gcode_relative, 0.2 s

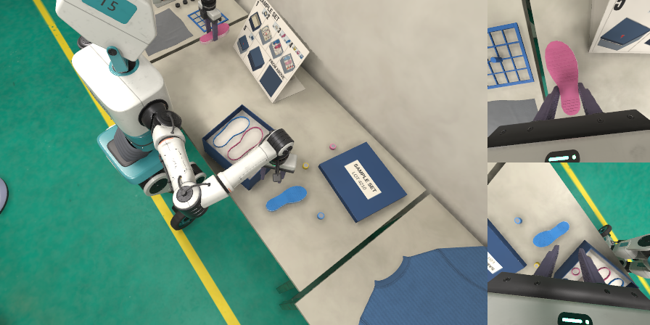R 236 -580 198, 0 0 -100, -58 81 0, 50. L 608 228 75, 1 0 -100, -8 -100 0, 47. Base. Camera -136 -826 1214, 30 32 -90, 75 -67 1

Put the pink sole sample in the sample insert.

T2 G91 G1 X-18.9 Y-4.4 Z28.3 A0.0 B0.0 C1.2 S37.4
